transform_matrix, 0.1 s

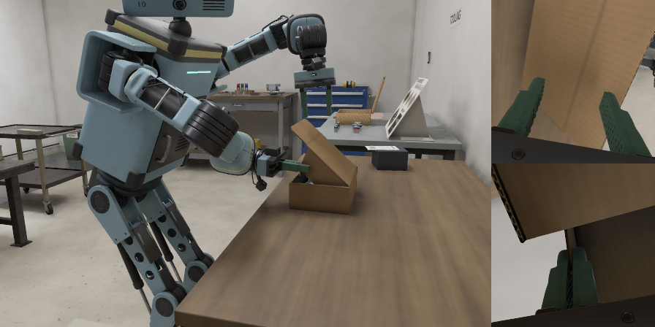R 505 -101 117, 99 -8 -7, 8 99 6, 3. L 515 16 254, 10 -4 -99, -99 -2 -10, 57. Base. Camera 686 -1149 378, -31 92 -23, 95 32 -1
right matrix: -0.066 0.082 0.995 0.505 0.067 0.995 -0.077 -0.101 -0.996 0.061 -0.071 0.117; gripper: 0.003
left matrix: 0.020 -0.995 0.101 0.515 -0.999 -0.024 -0.036 0.016 0.038 -0.100 -0.994 0.254; gripper: 0.057
base: 0.000 0.000 0.000

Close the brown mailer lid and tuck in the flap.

right matrix: -0.069 0.084 0.994 0.506 0.068 0.995 -0.079 -0.102 -0.995 0.062 -0.075 0.116
left matrix: -0.026 -0.997 0.074 0.521 -1.000 0.026 -0.005 -0.004 0.003 -0.074 -0.997 0.240
